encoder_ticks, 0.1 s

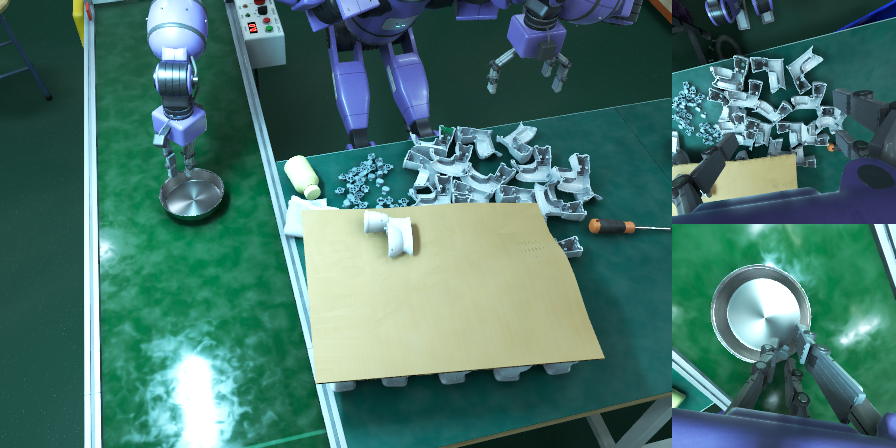R joints 82 128 -66 92 -66 70 37, 459 -630 74, 2 -8 -100, -74 -68 4, 16. L joints 131 69 -52 104 -71 115 -109, 558 125 251, 0 0 -100, 0 100 0, 128. Torso joints 216. Camera 1582 -552 1185, -61 16 -78, 23 97 1
2976,3500,1299,3098,1301,2848,2474,16,3533,2837,1453,3231,1239,3361,803,128,216

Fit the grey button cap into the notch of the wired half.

2948,3523,1301,3118,1308,2830,2630,14,3533,2838,1453,3231,1239,3361,803,128,216
